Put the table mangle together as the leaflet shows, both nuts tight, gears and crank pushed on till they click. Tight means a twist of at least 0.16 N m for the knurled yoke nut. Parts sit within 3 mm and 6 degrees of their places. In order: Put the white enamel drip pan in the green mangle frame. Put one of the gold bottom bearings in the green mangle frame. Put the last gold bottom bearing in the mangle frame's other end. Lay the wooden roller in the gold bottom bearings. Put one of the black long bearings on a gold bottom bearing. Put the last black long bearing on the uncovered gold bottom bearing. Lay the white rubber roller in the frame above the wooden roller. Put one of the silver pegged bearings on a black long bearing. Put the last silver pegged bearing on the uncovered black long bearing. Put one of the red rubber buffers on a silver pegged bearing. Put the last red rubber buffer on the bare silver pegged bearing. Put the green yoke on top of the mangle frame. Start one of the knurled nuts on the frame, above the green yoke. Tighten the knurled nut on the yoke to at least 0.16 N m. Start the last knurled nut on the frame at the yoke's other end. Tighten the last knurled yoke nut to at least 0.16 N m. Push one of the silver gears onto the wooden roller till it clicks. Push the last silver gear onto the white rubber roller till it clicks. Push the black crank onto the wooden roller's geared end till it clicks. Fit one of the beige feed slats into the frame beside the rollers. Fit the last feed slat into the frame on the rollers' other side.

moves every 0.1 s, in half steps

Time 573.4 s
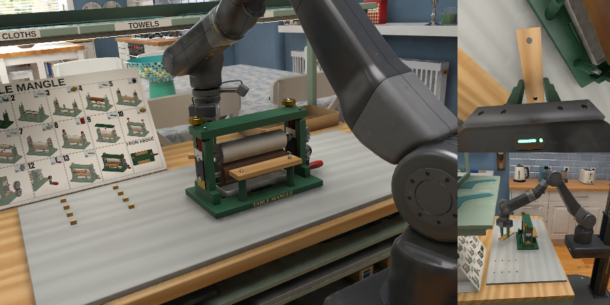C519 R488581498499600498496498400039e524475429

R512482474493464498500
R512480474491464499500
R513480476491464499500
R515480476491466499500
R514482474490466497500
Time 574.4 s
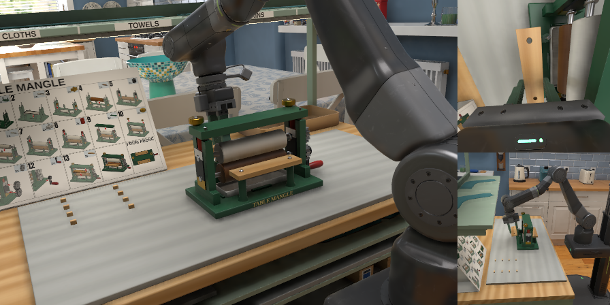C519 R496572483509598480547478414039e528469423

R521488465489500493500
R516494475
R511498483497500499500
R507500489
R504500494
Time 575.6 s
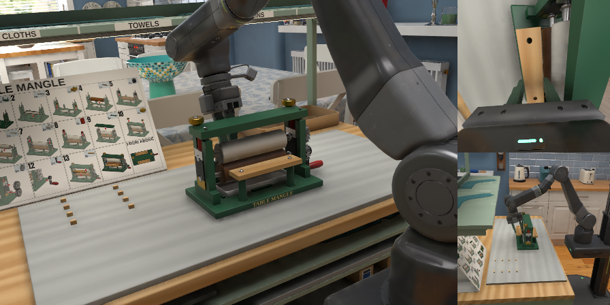C519 R500572477513596475546472416039e529467421

R503502497
R503502497
hold
hold
R502500499
hold
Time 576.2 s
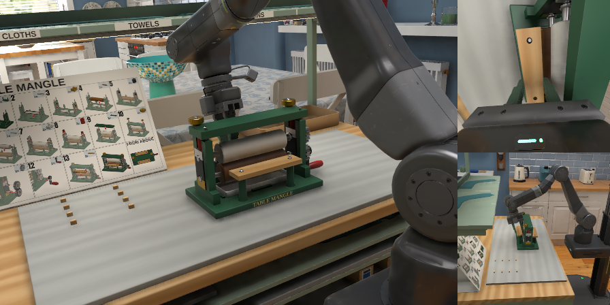C519 R500572476512596475546472416039e529467421

hold
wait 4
R504500499
hold
R502502499
hold
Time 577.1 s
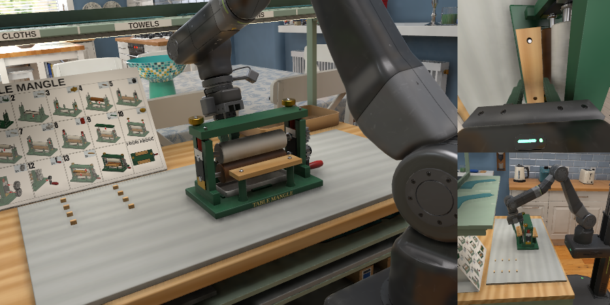C519 R500573476512596475546472416039e529467421

R501502497
hold
R502500499
R502500499
R499502498
R499502498
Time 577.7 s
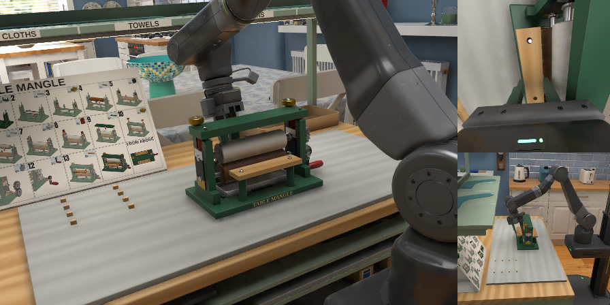C519 R500574476512596475546472416039e529467421

R502502499
hold
R502500499
R501500497
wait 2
R502498499500500500514
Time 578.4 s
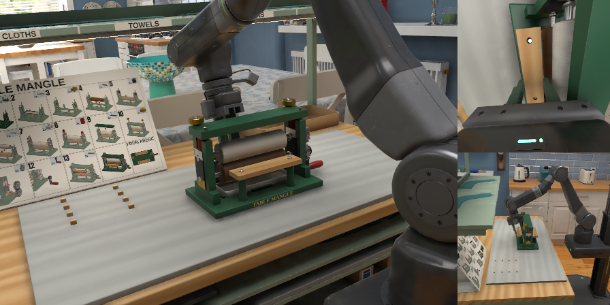C519 R500574476513596475546472416039e529467421

R502498499500500500507
hold
hold
hold
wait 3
R500496500
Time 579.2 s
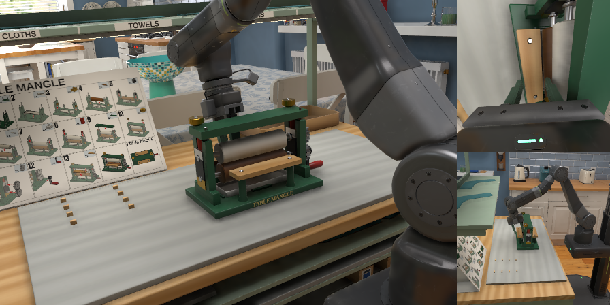C519 R500574476513596475546472416046e529467421

R499490503
R498482505501500502500
R497474510503500503500
R498466511508500504500
R498458511511500507500
